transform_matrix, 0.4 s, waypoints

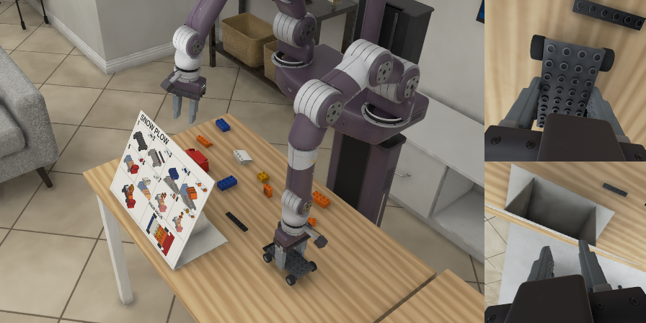R 473 -173 363, 10 -4 -99, -53 84 -9, 36. L 388 208 60, 1 0 -100, -100 0 -1, 63. Base. Camera 1065 846 1159, -48 -61 -63, -79 61 1
right matrix: -0.839 -0.535 0.101 0.473 -0.540 0.841 -0.038 -0.173 -0.064 -0.086 -0.994 0.363; gripper: 0.036
left matrix: -0.001 -1.000 0.006 0.388 -1.000 0.001 0.000 0.208 0.000 -0.006 -1.000 0.060; gripper: 0.063
base: 0.000 0.000 0.000

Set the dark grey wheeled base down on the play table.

right matrix: -0.595 -0.803 0.023 0.416 -0.803 0.595 -0.007 -0.091 -0.008 -0.022 -1.000 0.311
left matrix: 0.000 -1.000 -0.001 0.298 -1.000 0.000 0.000 0.252 0.000 0.001 -1.000 0.050; gripper: 0.051
